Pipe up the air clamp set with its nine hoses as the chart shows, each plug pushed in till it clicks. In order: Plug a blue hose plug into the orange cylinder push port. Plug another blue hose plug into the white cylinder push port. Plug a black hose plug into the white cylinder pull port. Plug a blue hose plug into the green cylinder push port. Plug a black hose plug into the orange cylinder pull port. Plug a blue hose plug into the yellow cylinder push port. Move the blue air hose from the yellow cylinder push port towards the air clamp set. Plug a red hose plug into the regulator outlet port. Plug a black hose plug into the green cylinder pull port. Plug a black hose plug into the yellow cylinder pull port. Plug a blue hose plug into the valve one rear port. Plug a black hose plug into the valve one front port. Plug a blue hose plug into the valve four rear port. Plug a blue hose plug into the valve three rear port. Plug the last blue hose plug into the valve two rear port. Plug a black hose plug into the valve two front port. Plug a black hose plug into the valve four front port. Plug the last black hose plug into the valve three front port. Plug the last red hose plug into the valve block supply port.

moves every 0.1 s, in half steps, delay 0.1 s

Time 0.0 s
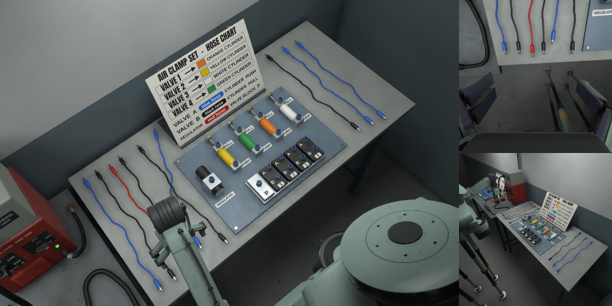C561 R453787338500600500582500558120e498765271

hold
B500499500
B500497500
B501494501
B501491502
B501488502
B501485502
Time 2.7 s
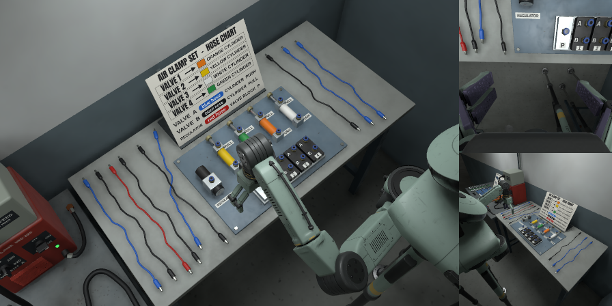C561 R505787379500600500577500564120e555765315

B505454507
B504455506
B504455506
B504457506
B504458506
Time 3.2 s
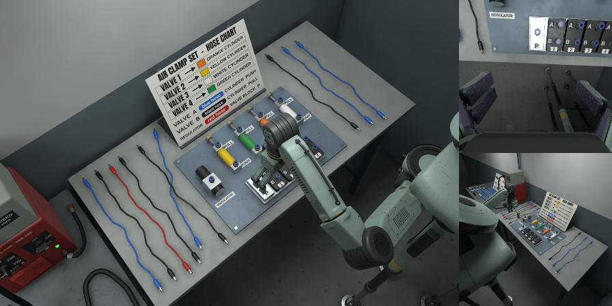C561 R521787393500600500575500566120e573765330

B504460506
B504461506
B504463506
B504465505
B503467505
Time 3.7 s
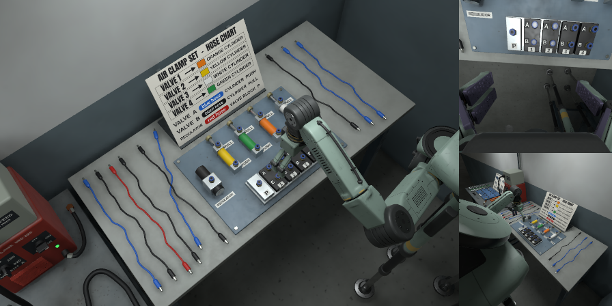C561 R535787405500600500574500567120e588765344

B503469504
B502472504
B502475504
B502477503
B502480503
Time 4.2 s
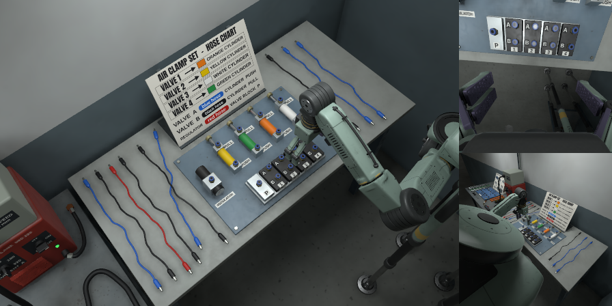C561 R545787415500600500573500568120e599765354

B502482503
B502486502
B501489501
B501492501
B500495501
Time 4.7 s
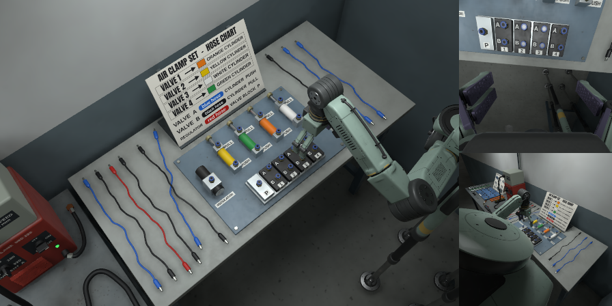C561 R550787420500600500572500569120e605765360

hold
hold
hold
hold
hold
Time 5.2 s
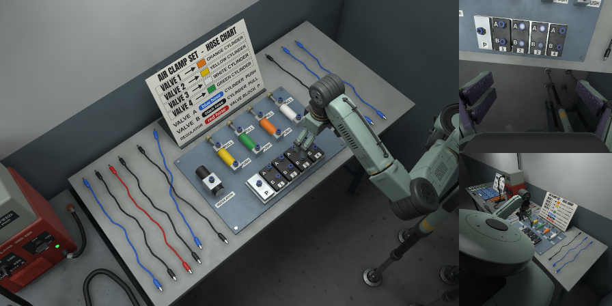C561 R551787421500600500572500569120e606765361

R498506532500500500460e490492512
R497512566502500502460e472494526
R495518590504502506460e464498532
R493520602506504510460
R495520606508504512460
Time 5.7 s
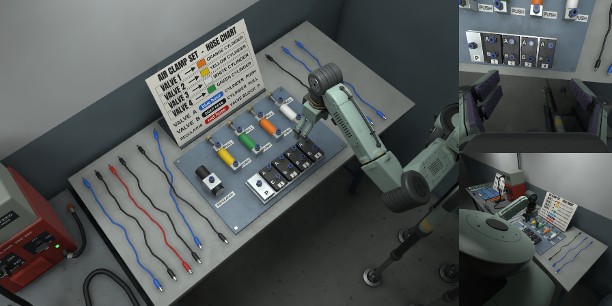C561 R550790435497600502573501569102e601764365

R495522612510504514460
R495522612510504514460e465498542
R495520610510504514460e467494546
R495520610510504516460e467496548
R493522610510504516465e463504552
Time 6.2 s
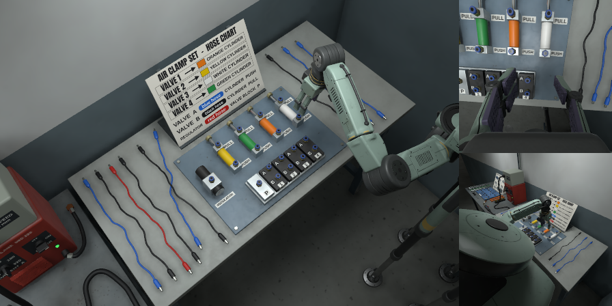C561 R550794462487599509575504566060e591763377

R493522610510504516500e453526559
R495522608510504514500e453530565
R495522610510504514500e463514566
R493520610510504516500
R493520608510504516500
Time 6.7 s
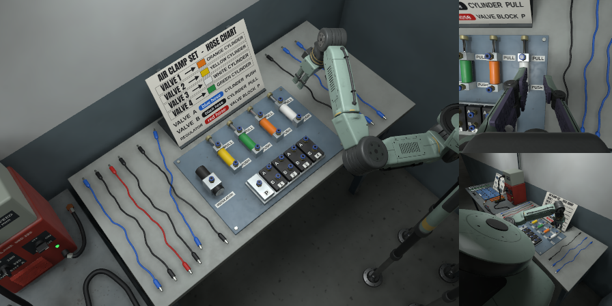C561 R549801494474595518576508564026e580767395

R493522610510504516500e465530578
R493522610508504516500e469532580
R495524612508504516500
R495522608510504516500
R493522610510504518500
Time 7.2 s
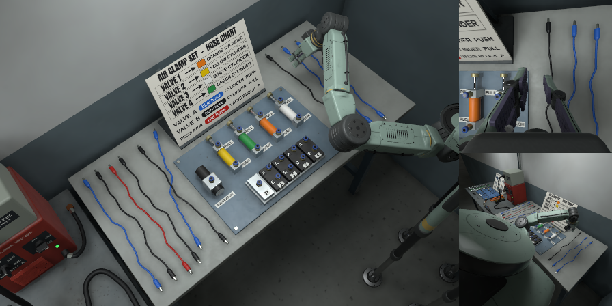C561 R548807523463589526577514562026e574771416

R491524608508504518500e497506582
R493526606508504516500
R493532606510504516500
R491542600508504516500
R489560588506502514500e505530568
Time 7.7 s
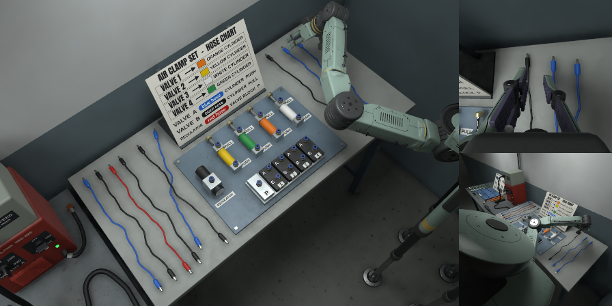C561 R547813548453582533577519561026e573775438

R487572572506502510500e503538556
R487574548e500538538
R488564522
R492540508
R496516502
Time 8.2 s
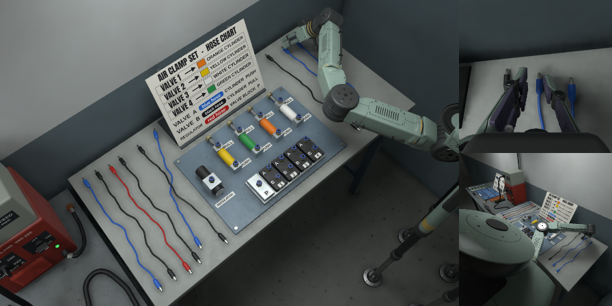C561 R545831565448577537576523560026e574784452

hold
hold
hold
hold
R500514498
R500530498
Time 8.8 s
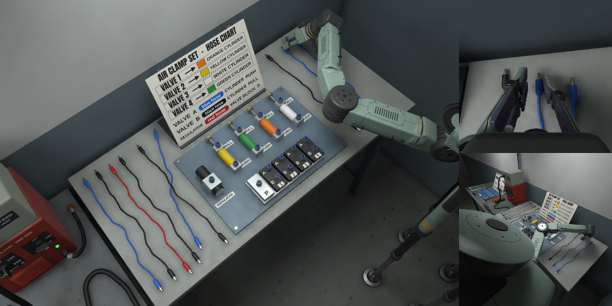C561 R544832565448577537576522560026e574785452

R500536498
R500532498
R500524498
R500518500
hold
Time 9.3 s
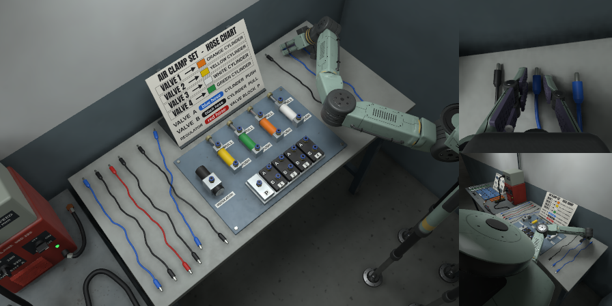C561 R544840564448577537576523560026e573789451

hold
hold
R500500500500500500474
hold
hold
hold
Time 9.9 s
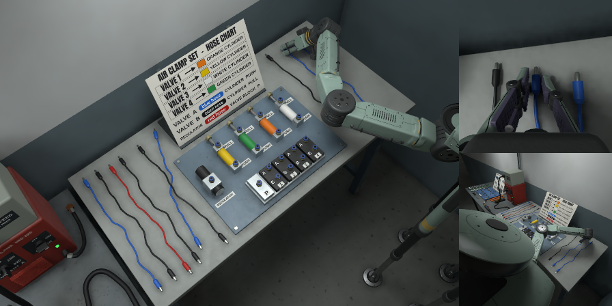C561 R544840565448577537576523561016e573790451

hold
hold
hold
hold
hold
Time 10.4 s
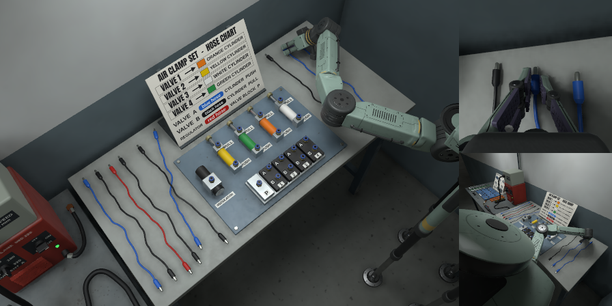C561 R544840565448577537576523560013e573790451

hold
R504474496e502478498
R508446492
R512416482504498496500
R512408472508494488500e500460470
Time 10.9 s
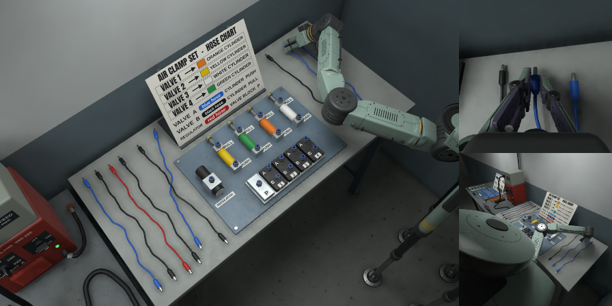C561 R546833563448577538577522560013e573786450

R512406462514488480500e497464454
R513414456518484474500e495476448
R511430450520484472500e493488444
R509440446518482470500e493496442
R509446440518482470500e495498438
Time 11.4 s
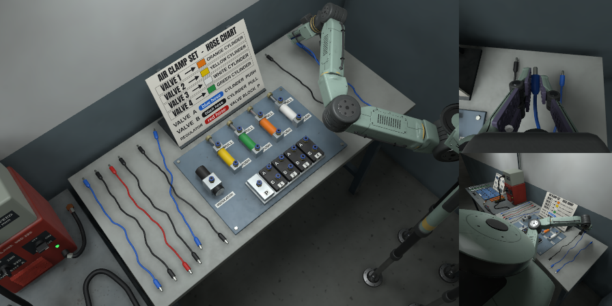C561 R549813554458580543572501570013e572779438

R509452438516482468500
R509458434514482468500
R507462432514482468500
R507464428514482466500
R507466428512482466500e503510440
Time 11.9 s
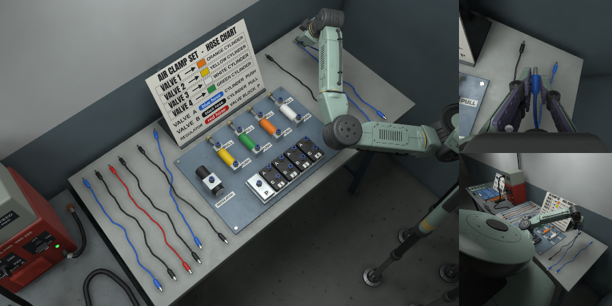C561 R551800537474583549556472578013e571780422

R507468428510482466500e505506444
R507466428508480466500e507508446
R507466426508480464500e507510452
R507468426508482464500e509508452
R505466428506482464500
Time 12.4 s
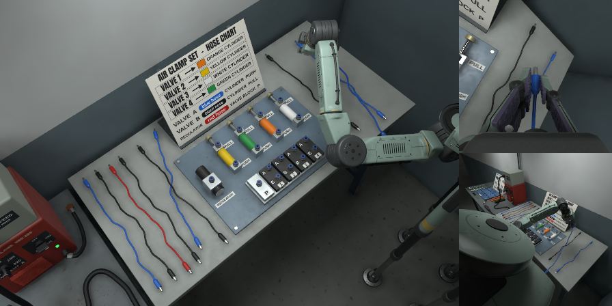C561 R553790516493584554527450582013e572783407

R505466428504482466500
R505468428504482464500
R503470428502482464500
R499472424500482462500
R495476424500482464500
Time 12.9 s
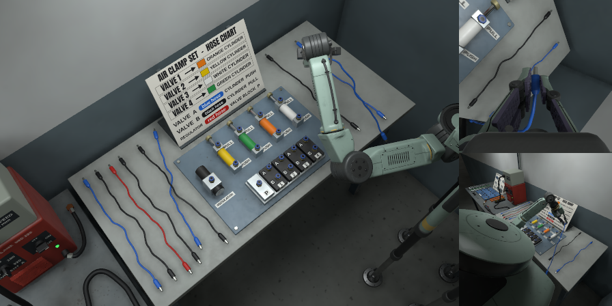C561 R554782499508582556499444583013e575785396

R489482422500482464500e516504462
R483490422498482464500e514502468
R475502424496484462500e512506474
R467512428494484462500
R459522436494484464500
